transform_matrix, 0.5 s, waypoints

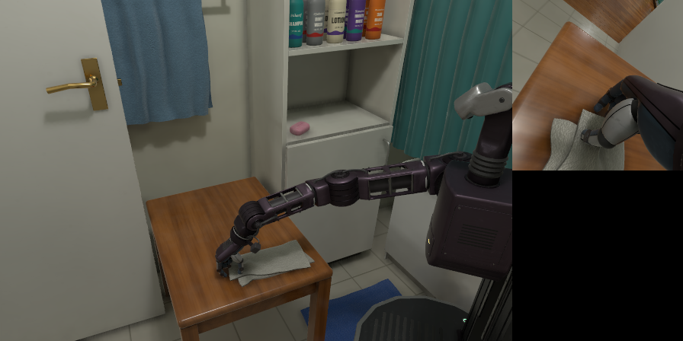R 616 139 518, -15 -8 -99, 87 46 -17, 19, tips 13 17 105, 13 61 106, 5 36 63, -8 34 55, -17 33 50. Camera 239 829 1299, 34 -80 -49, -92 -38 -2
matrix: -0.464 0.873 -0.148 0.616 0.886 0.457 -0.080 0.139 -0.002 -0.168 -0.986 0.518; gripper: 0.019; thumb: 0.013 0.017 0.105; index: 0.013 0.061 0.106; middle: 0.005 0.036 0.063; ring: -0.008 0.034 0.055; little: -0.017 0.033 0.050

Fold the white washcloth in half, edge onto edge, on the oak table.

matrix: -0.464 0.873 -0.148 0.616 0.886 0.457 -0.080 0.138 -0.002 -0.168 -0.986 0.514; gripper: 0.011; thumb: 0.013 0.023 0.105; index: 0.013 0.056 0.105; middle: 0.005 0.036 0.062; ring: -0.008 0.034 0.056; little: -0.018 0.033 0.050
